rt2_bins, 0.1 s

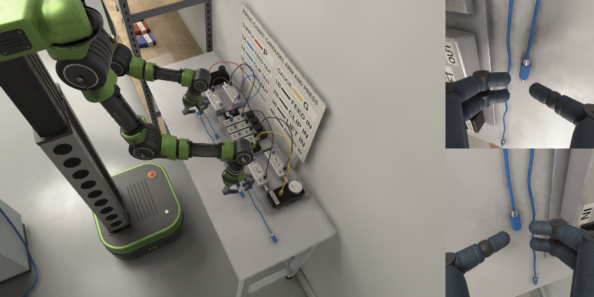R 448 -433 837, 25 -18 -95, 97 -2 26, 22, tips 0 -20 130, 12 19 131, -12 19 131. L 452 30 837, 25 18 -95, -97 -2 -25, 21, tips 0 20 130, 12 -19 130, -12 -19 130. Base. Camera 113 -953 2105, 23 49 -84, 90 -43 0

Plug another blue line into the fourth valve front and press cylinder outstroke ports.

0 128 128 123 129 130 128 222 128 126 130 128 129 129 128 129 129 128 128 124 127 130 127 222 128 130 129 128 128 129 128 128 129 128 128 128
